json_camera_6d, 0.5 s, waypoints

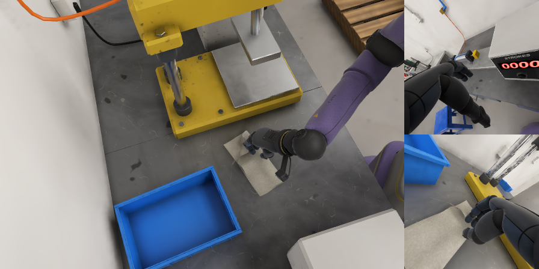R 157 47 898, 5 40 92, -76 -58 29, 12, tips 17 26 106, 26 54 107, 7 54 107. L 527 207 527, 11 45 89, 47 -81 35, 83, tips 17 11 104, 26 -92 107, 7 -92 107. Camera 868, -11 -45 -89
{"right": {"position": [0.157, 0.047, 0.898], "rotation": [-0.642, 0.715, -0.277, -0.765, -0.576, 0.288], "gripper": 0.012, "thumb": [0.017, 0.026, 0.106], "index": [0.026, 0.054, 0.107], "middle": [0.007, 0.054, 0.107]}, "left": {"position": [0.527, 0.207, 0.527], "rotation": [-0.873, -0.381, 0.305, 0.475, -0.807, 0.351], "gripper": 0.083, "thumb": [0.017, 0.011, 0.104], "index": [0.026, -0.092, 0.107], "middle": [0.007, -0.092, 0.107]}}

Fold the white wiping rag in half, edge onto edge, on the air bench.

{"right": {"position": [0.159, 0.055, 0.914], "rotation": [-0.642, 0.713, -0.281, -0.765, -0.577, 0.286], "gripper": 0.014, "thumb": [0.017, 0.024, 0.106], "index": [0.026, 0.056, 0.107], "middle": [0.007, 0.056, 0.107]}, "left": {"position": [0.527, 0.207, 0.527], "rotation": [-0.873, -0.381, 0.304, 0.475, -0.807, 0.351], "gripper": 0.083, "thumb": [0.017, 0.011, 0.104], "index": [0.026, -0.092, 0.107], "middle": [0.007, -0.092, 0.107]}}
